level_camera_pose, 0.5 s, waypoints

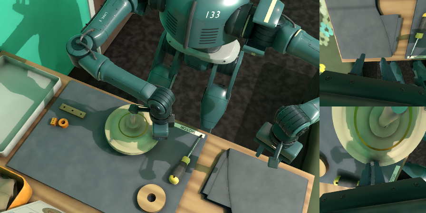R 36 1031 566, -1 100 1, -2 -1 100, 10. L 346 913 432, 0 100 0, -77 0 64, 40. Base. Camera 1104, 3 83 55, 100 -4 0
R509758391499600501498499600010 L587728358500600500423500564040 B500500500

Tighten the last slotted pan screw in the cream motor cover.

R508758390500600502591499542007
